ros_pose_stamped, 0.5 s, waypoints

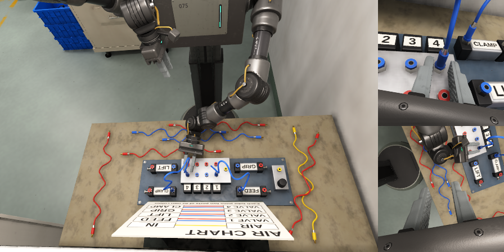R 419 -107 496, 11 21 -97, 99 -11 9, 30. L 627 -73 78, 89 -17 -41, -19 -98 0, 22. Base. Camera 948 51 1048, -49 -12 -87, -5 99 -11
right_pose: {position: {x: 0.4185, y: -0.1071, z: 0.4963}, orientation: {x: -0.738, y: -0.665, z: -0.111, w: 0.042}}
right_gripper: {position: 0.0299}
left_pose: {position: {x: 0.6269, y: -0.0726, z: 0.0784}, orientation: {x: 0.837, y: -0.078, z: 0.539, w: 0.052}}
left_gripper: {position: 0.0222}
base: {forward: 0.0000, left: 0.0000, turn_left: 0.000}

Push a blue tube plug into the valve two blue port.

right_pose: {position: {x: 0.4189, y: -0.1076, z: 0.4954}, orientation: {x: -0.738, y: -0.665, z: -0.111, w: 0.042}}
left_pose: {position: {x: 0.5379, y: -0.0486, z: 0.0995}, orientation: {x: 0.858, y: -0.148, z: 0.488, w: 0.060}}
base: {forward: -0.0002, left: 0.0000, turn_left: 0.001}
